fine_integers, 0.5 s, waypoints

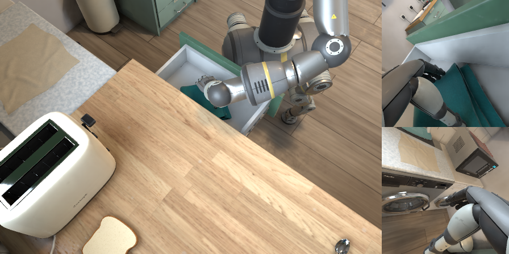R 550 23 1115, 1 0 -100, 100 0 1, 81, tips 13 -10 103, 18 89 104, 3 89 105, -11 90 102, -24 88 86. L 390 409 792, 1 -6 -100, -21 98 -6, 81, tips 12 11 103, 18 -89 104, 3 -89 105, -11 -90 102, -24 -88 86. Camera 481 965 1696, -1 -43 -90, -99 9 -4
55001,2259,111484,22200,22187,72,8060,1254,-1028,10331,1775,8899,10427,331,8948,10526,-1055,8990,10218,-2367,8784,8576,38978,40950,79216,-3278,31187,-998,8060,1234,1085,10305,1810,-8899,10429,350,-8938,10525,-1069,-8981,10222,-2365,-8819,8555

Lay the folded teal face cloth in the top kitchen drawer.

55060,2221,111467,22219,22217,-7,8060,1253,-1026,10332,1776,8898,10428,330,8947,10526,-1056,8989,10218,-2368,8783,8577,39015,41348,78616,-3276,31142,-1117,8060,1236,1108,10341,1802,-8900,10450,356,-8958,10522,-1063,-8990,10220,-2378,-8837,8558
